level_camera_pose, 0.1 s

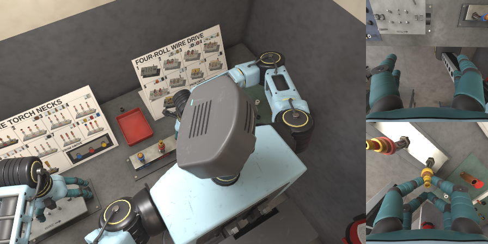R -6 935 484, 1 100 0, 40 0 91, 9, tips 18 -12 129, 19 14 130, -19 6 130, -19 -4 131. L -344 745 187, 0 100 0, 87 0 49, 112, tips 19 66 131, 19 -66 131, -19 -66 131, -19 66 131. Base. Camera 1079, -2 86 50, 100 2 0
R498734371501600500540500591009t500500500i500500500m500500500r500500500 L414686297500600500587500549112t500500500i500500500m500500500r500500500 B500500500

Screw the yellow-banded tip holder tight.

R497733370501600500570500572000t501518491i499468480m500469478r500531477
